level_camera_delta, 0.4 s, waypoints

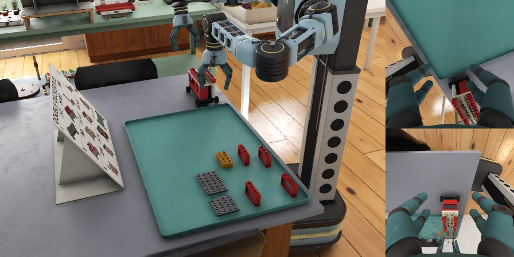R -47 592 1660, 11 94 -33, 95 -1 31, 80, tips 19 -48 131, 19 48 131, -19 48 131, -19 -48 131. L 62 604 1290, 1 100 0, -99 1 13, 68, tips 19 43 131, 19 -41 131, -19 -41 131, -19 42 131. Base. Camera 1510, -2 52 85, 100 3 0

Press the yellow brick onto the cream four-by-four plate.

R500500500500500500501t500500500i500500500m500500500r500500500 L518519366500563501509t500504500i500494500m500496500r500505500 B500500500
